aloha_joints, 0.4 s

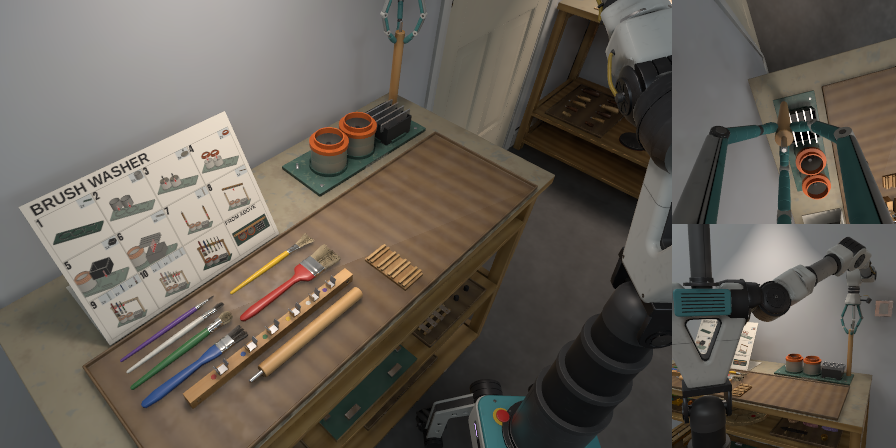R joints -18 121 -31 53 -34 75 40, 382 -780 252, 0 0 -100, -2 100 0, 20, tips 0 -17 199, 15 8 199, -14 9 199. Torso joints 383. Base. Camera 532 499 851, 0 -70 -72, -100 -2 2
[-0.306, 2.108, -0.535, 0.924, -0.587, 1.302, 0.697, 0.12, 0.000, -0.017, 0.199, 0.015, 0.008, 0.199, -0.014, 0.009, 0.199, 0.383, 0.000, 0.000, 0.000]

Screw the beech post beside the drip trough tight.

[-0.324, 2.130, -0.571, 0.930, -0.531, 1.288, 0.975, 0.03, 0.000, -0.007, 0.196, 0.001, 0.001, 0.195, -0.001, 0.001, 0.195, 0.383, 0.000, 0.000, 0.000]
